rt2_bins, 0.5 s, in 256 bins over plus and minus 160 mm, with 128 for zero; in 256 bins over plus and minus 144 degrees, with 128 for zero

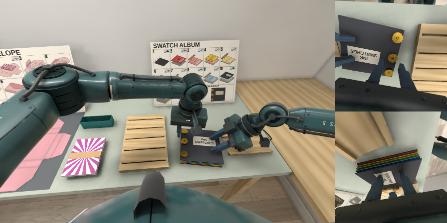R 375 -201 44, 11 57 -81, -98 19 0, 40. L 409 -98 66, 1 1 -100, 20 98 1, 36. Base. Head -5 45. Camera 110 -6 492, 70 -6 -71, -8 -100 0

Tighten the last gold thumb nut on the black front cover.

0 128 128 128 128 128 128 162 121 129 129 128 128 175 171 128 128 128 128 128
